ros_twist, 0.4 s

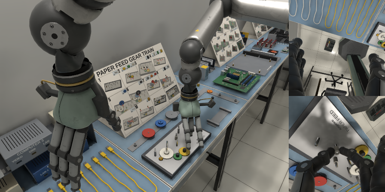R 410 -55 861, -6 10 -99, -60 79 12, 6, tips 0 -13 145, 23 89 140, 0 11 147, -23 87 140. L 474 341 1121, 0 0 -100, 0 -100 0, 126, tips 0 76 145, 23 -74 147, 0 -74 147, -23 -74 147. Base. Camera 233 533 1426, 44 -71 -55, -87 -49 -5

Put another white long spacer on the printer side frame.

right_twist: {linear: {x: 0.002, y: 0.001, z: -0.016}, angular: {x: 0.00, y: 0.00, z: 0.00}}
right_gripper: {position: 0.000}
right_thumb: {thumb_x: 0.000, thumb_y: 0.000, thumb_z: 0.000}
right_index: {index_x: 0.000, index_y: 0.000, index_z: 0.000}
right_middle: {middle_x: 0.000, middle_y: 0.000, middle_z: 0.000}
right_ring: {ring_x: 0.000, ring_y: 0.000, ring_z: 0.000}
left_twist: {linear: {x: 0.000, y: 0.000, z: 0.000}, angular: {x: 0.00, y: 0.00, z: 0.00}}
left_gripper: {position: 0.126}
left_thumb: {thumb_x: 0.000, thumb_y: 0.000, thumb_z: 0.000}
left_index: {index_x: 0.000, index_y: 0.000, index_z: 0.000}
left_middle: {middle_x: 0.000, middle_y: 0.000, middle_z: 0.000}
left_ring: {ring_x: 0.000, ring_y: 0.000, ring_z: 0.000}
cmd_vel: {linear: {x: 0.000, y: 0.000}, angular: {z: 0.000}}
